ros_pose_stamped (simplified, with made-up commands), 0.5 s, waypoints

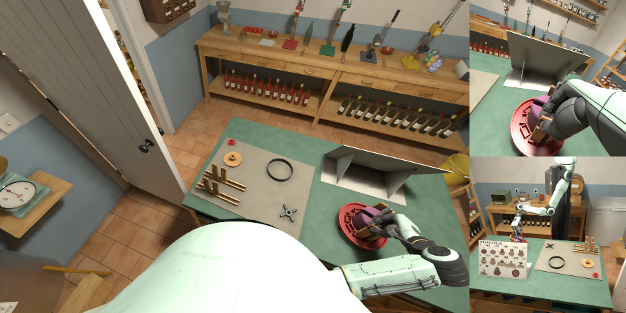R 319 -539 161, 21 19 -96, 73 -68 2, 3, tips 19 44 148, 31 66 150, 7 68 149, -13 52 68. Base. Camera 104 2 895, 59 2 -80, 3 -100 0
pose: {position: {x: 0.3190, y: -0.5389, z: 0.1612}, orientation: {x: -0.907, y: -0.396, z: -0.134, w: 0.048}}
gripper: {position: 0.0031}
thumb: {thumb_x: 0.0195, thumb_y: 0.0444, thumb_z: 0.1484}
index: {index_x: 0.0309, index_y: 0.0657, index_z: 0.1502}
middle: {middle_x: 0.0074, middle_y: 0.0676, middle_z: 0.1495}
ring: {ring_x: -0.0134, ring_y: 0.0516, ring_z: 0.0677}
base: {forward: 0.0000, left: 0.0000, turn_left: 0.000}

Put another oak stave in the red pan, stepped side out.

pose: {position: {x: 0.3189, y: -0.5389, z: 0.1606}, orientation: {x: -0.907, y: -0.396, z: -0.134, w: 0.049}}
gripper: {position: 0.0065}
thumb: {thumb_x: 0.0196, thumb_y: 0.0433, thumb_z: 0.1485}
index: {index_x: 0.0309, index_y: 0.0674, index_z: 0.1503}
middle: {middle_x: 0.0076, middle_y: 0.0691, middle_z: 0.1497}
ring: {ring_x: -0.0133, ring_y: 0.0516, ring_z: 0.0677}
base: {forward: -0.0001, left: 0.0000, turn_left: 0.000}
